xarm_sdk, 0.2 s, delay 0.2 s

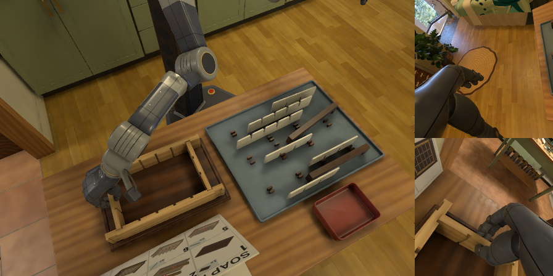R 240 -739 79, 0 -1 -100, -56 -83 1, 7, tips 14 35 124, 23 56 126, 6 57 126, -10 42 56, -22 42 51. L 493 113 266, 0 0 -100, -100 0 0, 96, tips 15 12 123, 21 -106 124, 4 -106 125, -13 -107 122, -28 -104 102. Base. Camera 603 -761 759, -32 40 -86, 83 55 -5
right.set_servo_cartesian([240.2, -738.6, 78.9, 179.2, -0.3, -34.2])
right.set_gripper_position(58)
right.move_thumb(14.1, 35.2, 124.4)
right.move_index(23.2, 56.5, 125.7)
right.move_middle(6.1, 57.1, 125.6)
right.move_ring(-10.4, 42.0, 55.9)
right.move_little(-22.2, 42.1, 50.8)
left.set_servo_cartesian([492.9, 112.5, 265.9, 179.9, 0.1, -90.0])
left.set_gripper_position(850)
left.move_thumb(15.0, 12.0, 123.1)
left.move_index(21.1, -105.7, 124.2)
left.move_middle(4.0, -106.2, 125.3)
left.move_ring(-12.6, -106.9, 121.5)
left.move_little(-28.2, -104.4, 102.2)
base.move(0.0, 0.0, 0.0)

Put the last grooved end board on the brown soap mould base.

right.set_servo_cartesian([239.7, -737.9, 69.7, 179.2, -0.3, -34.2])
right.set_gripper_position(0)
right.move_thumb(18.1, 56.2, 117.4)
right.move_index(21.2, 45.1, 121.1)
right.move_middle(5.3, 46.6, 120.7)
right.move_ring(-10.7, 42.2, 55.8)
right.move_little(-21.6, 41.6, 51.1)
left.set_servo_cartesian([493.1, 112.8, 265.9, 180.0, 0.1, -90.0])
base.move(-0.2, 0.0, 0.0)
